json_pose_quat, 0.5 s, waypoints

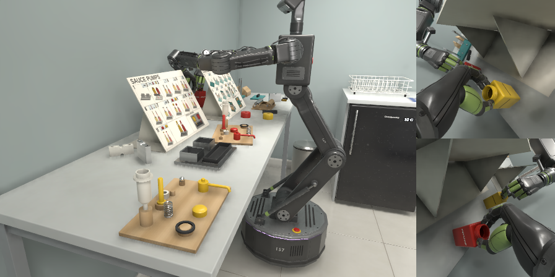R 579 -96 122, 20 5 -98, -25 97 0, 32, tips 15 23 124, 24 70 125, 5 70 125, -10 40 60, -21 40 54. L 577 128 124, 17 -9 -98, 46 89 0, 32, tips 15 -24 124, 23 -71 125, 6 -70 125, -10 -40 59, -21 -40 54. Base. Camera 4 1635 372, 28 -91 -31, -96 -29 0
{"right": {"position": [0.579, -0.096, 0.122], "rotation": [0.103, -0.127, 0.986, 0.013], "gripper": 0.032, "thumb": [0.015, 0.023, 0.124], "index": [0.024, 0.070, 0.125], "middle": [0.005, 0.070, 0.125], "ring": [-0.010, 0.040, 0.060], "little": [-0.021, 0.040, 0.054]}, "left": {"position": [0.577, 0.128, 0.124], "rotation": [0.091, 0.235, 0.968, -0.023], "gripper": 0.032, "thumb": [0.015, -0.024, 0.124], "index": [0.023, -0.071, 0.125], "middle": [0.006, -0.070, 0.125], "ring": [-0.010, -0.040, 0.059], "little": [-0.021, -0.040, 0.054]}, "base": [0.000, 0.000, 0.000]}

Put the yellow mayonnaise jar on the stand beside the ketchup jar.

{"right": {"position": [0.579, -0.096, 0.134], "gripper": 0.017, "thumb": [0.017, 0.050, 0.115], "index": [0.022, 0.055, 0.121], "middle": [0.005, 0.056, 0.120], "ring": [-0.010, 0.041, 0.057], "little": [-0.021, 0.041, 0.052]}, "left": {"position": [0.576, 0.129, 0.135], "gripper": 0.017, "thumb": [0.018, -0.050, 0.116], "index": [0.022, -0.057, 0.121], "middle": [0.005, -0.057, 0.120], "ring": [-0.010, -0.041, 0.057], "little": [-0.021, -0.040, 0.052]}}
